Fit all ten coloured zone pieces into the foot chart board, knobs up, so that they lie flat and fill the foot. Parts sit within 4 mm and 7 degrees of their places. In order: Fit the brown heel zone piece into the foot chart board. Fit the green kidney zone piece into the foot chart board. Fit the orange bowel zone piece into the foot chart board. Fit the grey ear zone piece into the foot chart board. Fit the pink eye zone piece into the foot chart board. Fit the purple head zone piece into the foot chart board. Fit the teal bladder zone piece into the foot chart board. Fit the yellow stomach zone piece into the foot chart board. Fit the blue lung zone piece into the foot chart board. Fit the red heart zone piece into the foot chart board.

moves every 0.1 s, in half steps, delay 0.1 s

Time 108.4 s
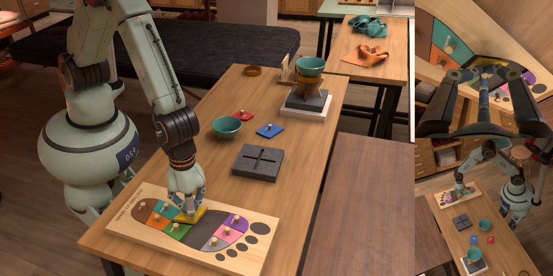C535 R475665410501600498594498467006t500490646i510505646m490506646e441537457

R499510498
R497510500i481489487m521490486
R494508500
R493506501500498500500
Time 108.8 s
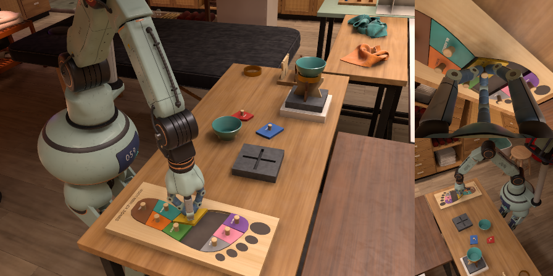C535 R474667410502600498594498466006t500490646i510506646m490506646e442537457

R494504500
R497502500
R498502501
hold
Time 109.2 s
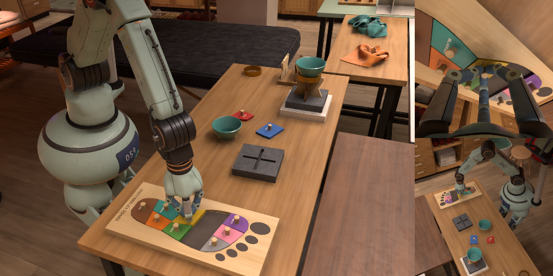C535 R473668410502600498594498467006t500490646i510506646m490506646e442538456

hold
hold
R500500500500498500500
hold
R497500500500498500500
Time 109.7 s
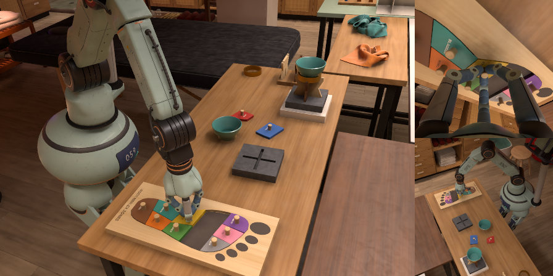C535 R473668410502600498595498468006t500490646i510506646m490506646e442538456

hold
R500500500
hold
Rt500511494i485492491m516492490
Rt500504498i495497497m506497497
Rt500499500i501500500m499501500
Rt500497500i503501500m497502500
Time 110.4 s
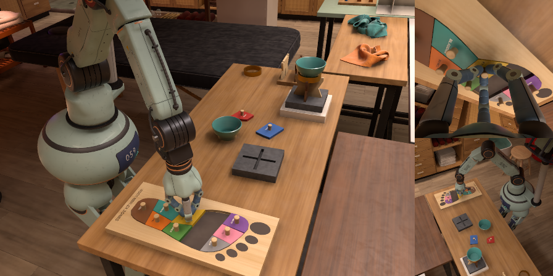C535 R473668410502600498595498469008t500490646i511506646m489506647e442537456

R500500500t500495500i504502500m496502500
Rt500489500i509505500m492505500
Ri507504500m493504500
Ri504503500m495503500
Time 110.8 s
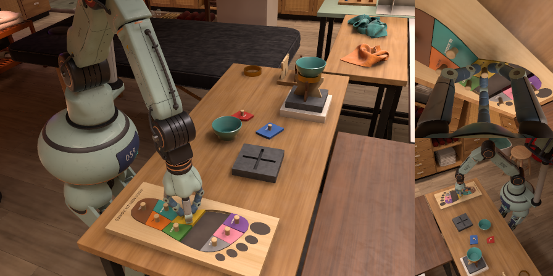C535 R473668410502600498595498469025t500480646i518510646m483510647e442537456

Rt500498500
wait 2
R500492500
R500484500
R500470500
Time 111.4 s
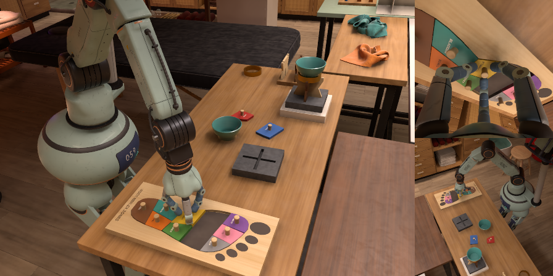C535 R473667410502600498595498469029t500478646i519511646m481511647e441537457

R499462498
R499474498
hold
hold
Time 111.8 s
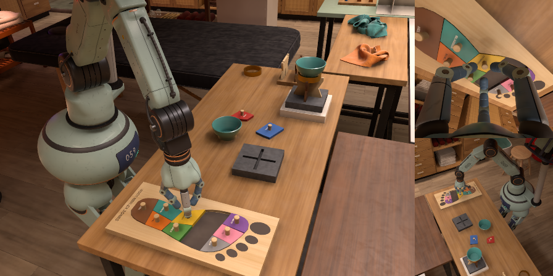C535 R473661410502600498595498469029t500478646i519511646m481511647e439534459

hold
R500496500
R501488502500502500500
R503476503500504500500
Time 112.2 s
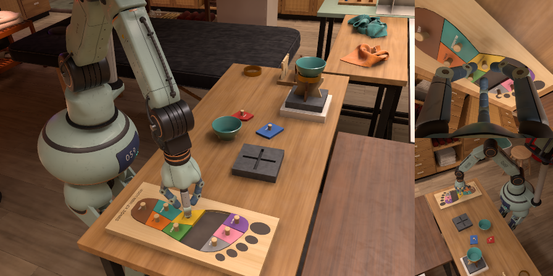C535 R473660410502600498595498468029t500478646i519511646m481511647e439533460

R505464506500504500500
R514460520500506500500
R527464538500508500500
R538476552500508500500
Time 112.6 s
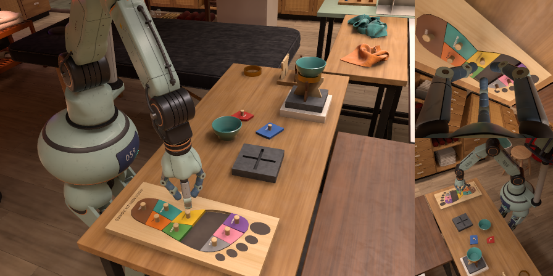C535 R475653413502600498593498464029t500478646i519511646m481511647e437529466

R546488561501510502500
R545496566503510500500
R544498568502510499500
R544498571502510499500
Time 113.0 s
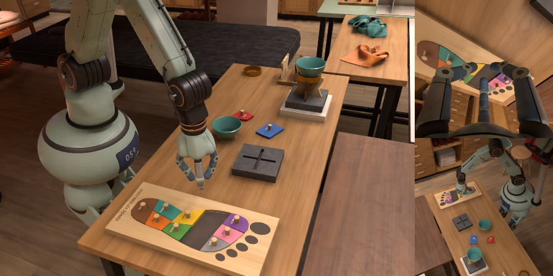C535 R485650426501600498591498458029t500478646i519511646m481511647e439527473

R545498569502508499500
R547498568502508499500
R545500566501510502500
R545500566501510502500
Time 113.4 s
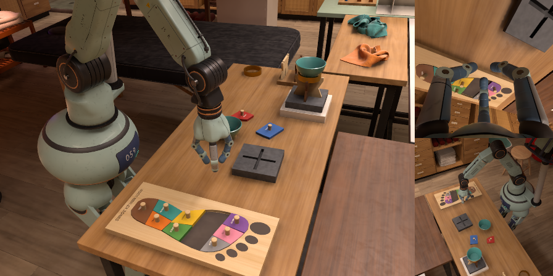C535 R494650441501600498588498452029t500478646i519511646m481511647e442527479

R547502565502508499500
R546502564502508499500
R543502563502510499500
R543500563502510499500
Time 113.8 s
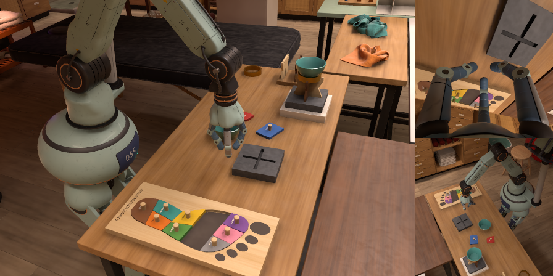C535 R504650456500600498584499446029t500478646i519511646m481511647e447528484

R544498565502510499500
R547500568502508499500
R547502568503508500500
R545502566503510500500
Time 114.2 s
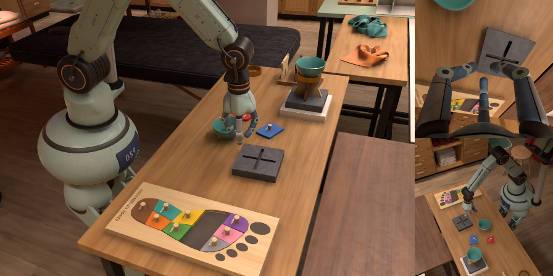C535 R514650470501600499580499440029t500478646i519511646m481511647e452530489

R544498565502510499500
R544498565500510500500
R547500565500508500500
R547502565502508499500
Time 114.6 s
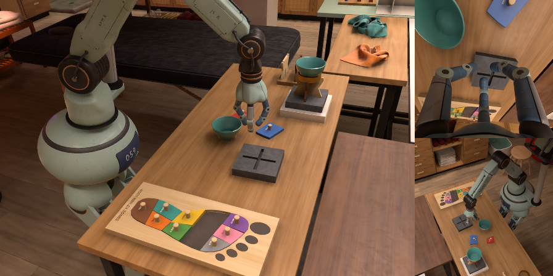C535 R524650485500600499575499434029t500478646i519511646m481511647e457534494

R544504565502510499500
R543508563502510499500
R543512561502508499500
R538526554501508502500
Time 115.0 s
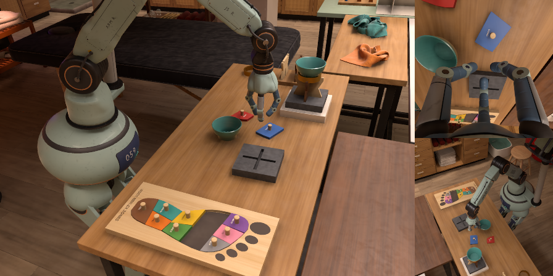C535 R534651499500600499570499429029t500478646i519511646m481511647e463539500

R530540545501508502500
R520546527
R509542511
R503530503
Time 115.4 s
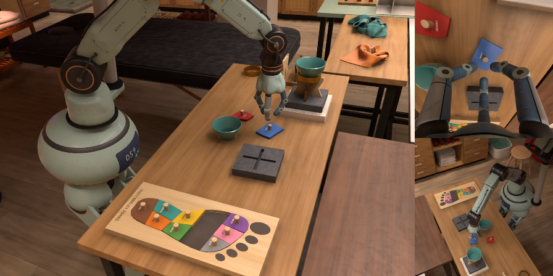C535 R539659507499600500567500426029t500478646i519511646m481511647e470546503

R501518502
R501516502
R500520500
R500524500
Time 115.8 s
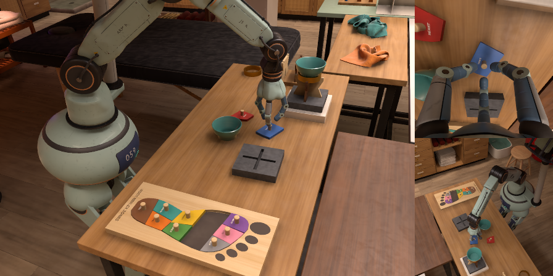C535 R540664507500600500567500426029t500478646i519511646m481511647e472548503

R501522502
R501518502
R498514501
R500512500
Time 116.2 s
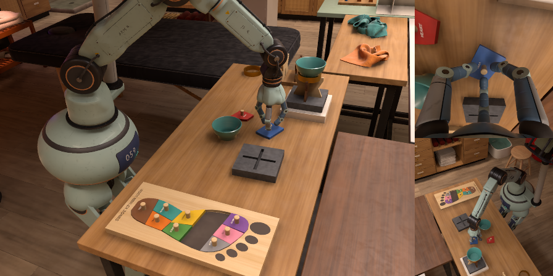C535 R540669507500600500567500426029t500478646i519511646m481511647e473550503

R500508500
R500504500
hold
hold
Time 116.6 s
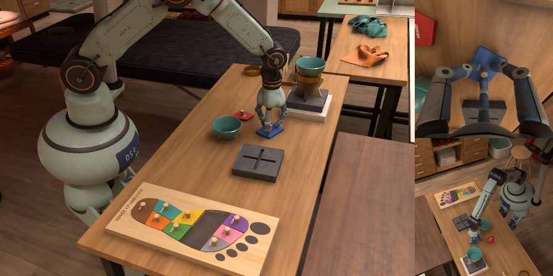C535 R540670507500600500567500426029t500478646i519511646m481511647e474551503

hold
Rt500504500i496498500m505497500
hold
Rt500504500i496498500
Rt500504500i496497500m505497499
Rt500504500i496497500m505497499
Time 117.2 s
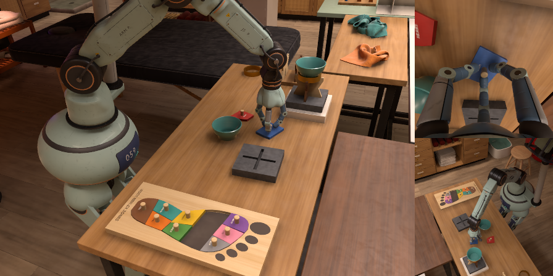C535 R540670507500600500567500426020t500482646i515509646m485509647e474551503

Rt500504500i496497500m504497500
Rt500504500i496498500m504498500
Rt500504500i495498500m504498500
Rt500502501i499500500m501500500
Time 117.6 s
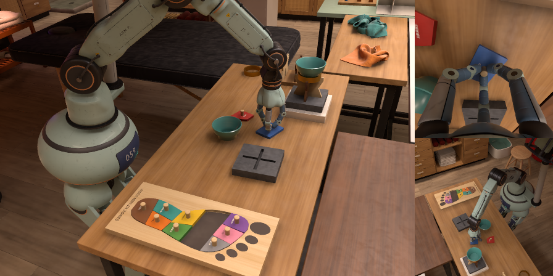C535 R540670507500600500567500426010t500487647i512507647m489506647e474551503

Rt500505497i492496495m508496495
Rt500510494i485491490m515491490
Rt500515491i479488486m520488486
Rt500514492i481489487m519489487
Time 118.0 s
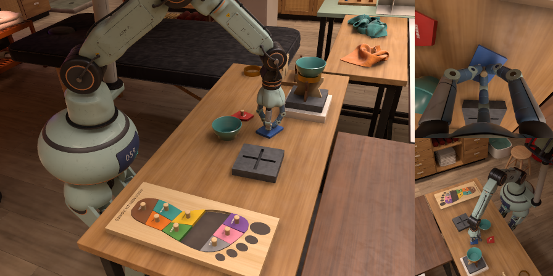C535 R540670507500600500567500426006t500488646i510505646m491505646e474551503

hold
hold
Rm518490488
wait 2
R500496500
R500488500
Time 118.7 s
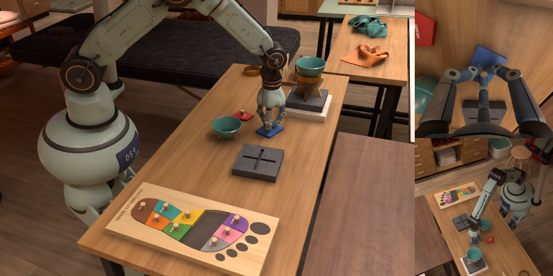C535 R540670507500600500567500426006t500488646i510505646m491505646e474551503

R500476500
R500464500
R499450498
R496436495
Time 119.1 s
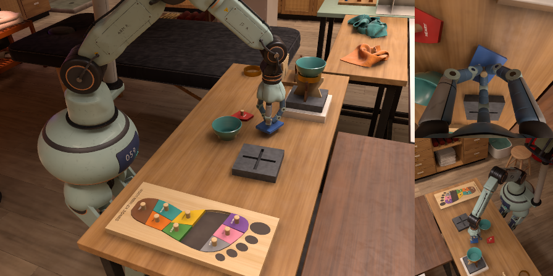C535 R540662507500600500567500426006t500488646i510505646m491505646e471547503

R490434485500498500500
R486440470
R479458453500496500500
R471478441500496500500
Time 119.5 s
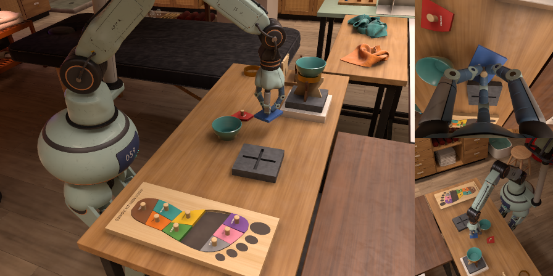C535 R536650501500600500569500427006t500488645i510505646m491505646e464539500

R467492439
R467498439500498500500
R466500437500496500500
R463500434498496501500
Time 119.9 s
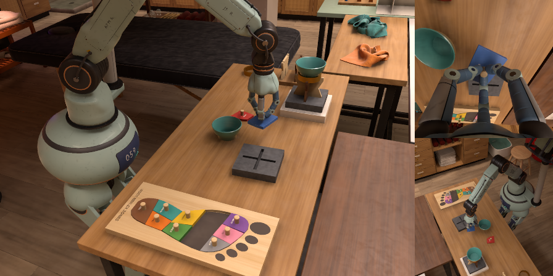C535 R529649488501600501570500429006t500488645i510505646m491505646e459535494

R466500435498496501500
R466498435
R464498436500498500500
R466500435500496500500
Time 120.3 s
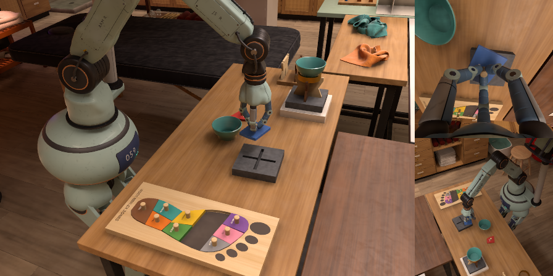C535 R522649473501600500572500431006t500488645i510505646m491505646e454532489

R467500436
R469500438498496501500
R467502436
R466502437499496498500m519491488
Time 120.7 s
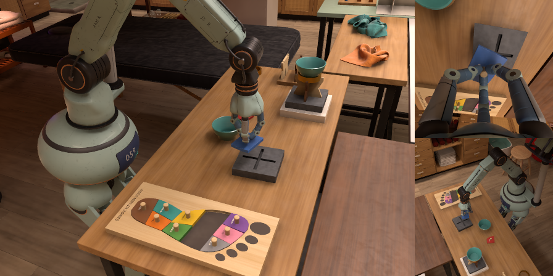C535 R514649459500600500574500433006t500488645i510505646m491505646e451531483

R466502437
R467500436498498501500
R467498436498496501500
R467498436
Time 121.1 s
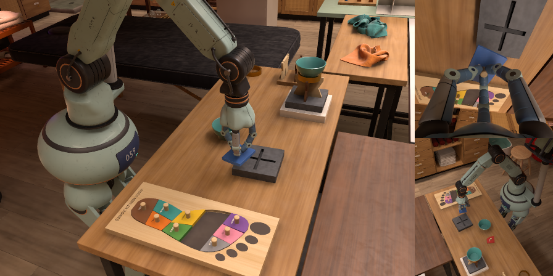C535 R507649445501600500576499435006t500489645i510505646m491505646e448531478

R466500437500496500500
R464500436
R464500439498498501500
R464500439498496501500
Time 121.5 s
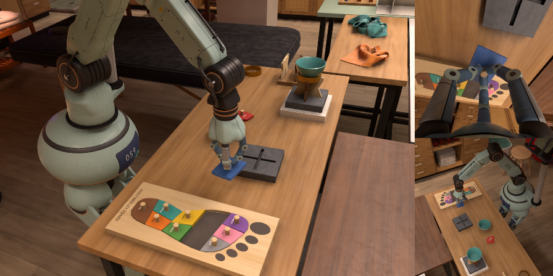C535 R500649432501600500577499436006t500489645i510505646m491505646e446531472

R464498439
R466498437499498498500
R466498435499496498500
R467500433
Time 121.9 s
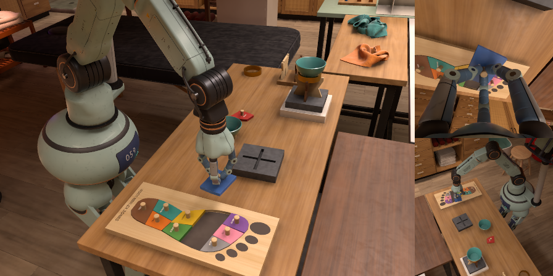C535 R492649418502600500579499439006t500489645i510505646m491505646e443532466

R467504433498496501500
R470508436
R470514439500498500500
R468524443500496500500
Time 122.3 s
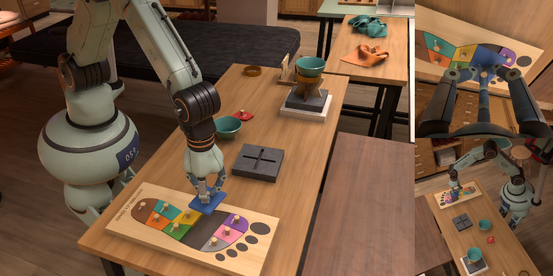C535 R485650404502600500580499440006t500489645i510505646m491505646e442536459

R474540454
R482550466
R489550481
R494540492
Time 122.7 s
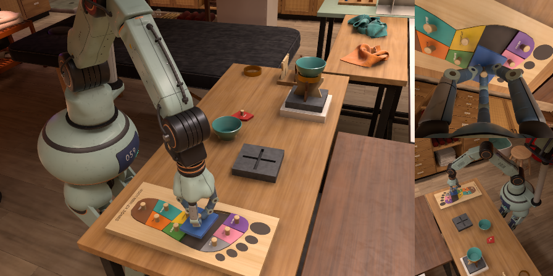C535 R481660396501600501581499442006t500489645i510505646m491505646e443542451

R497526500
R498514501t500514492i481490488m518490489
R500506500
hold
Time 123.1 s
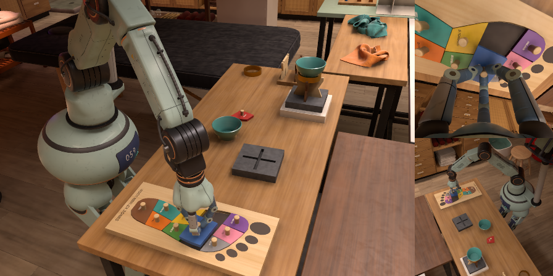C535 R480664396501600500581499442006t500489645i510505646m491505646e444544450

hold
R500504500499502498500
R497506500499506498500
R497506500
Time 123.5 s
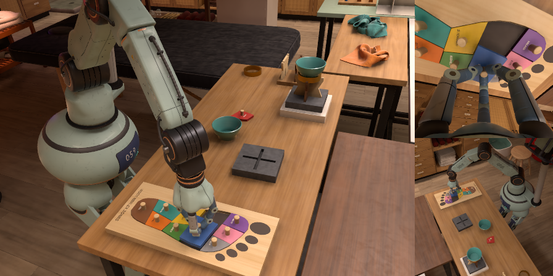C535 R480665396502600499580498440006t500489645i510505646m491505646e444544450

R500502500
hold
hold
hold
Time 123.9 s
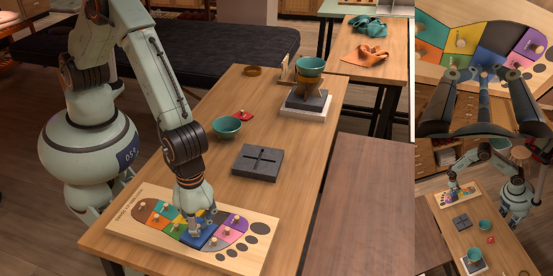C535 R480665396502600499580498439006t500489645i510505646m491505646e444544450

R500500500499498498500
R501500502
R501502502
R501504502
R500506500
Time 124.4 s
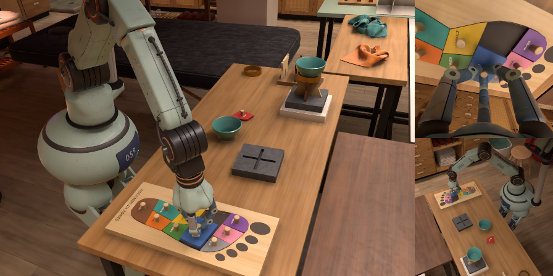C535 R480665396503600499580497440006t500489645i510505646m491505646e444544450

R499508498
R497508497
R497504497
R497502497
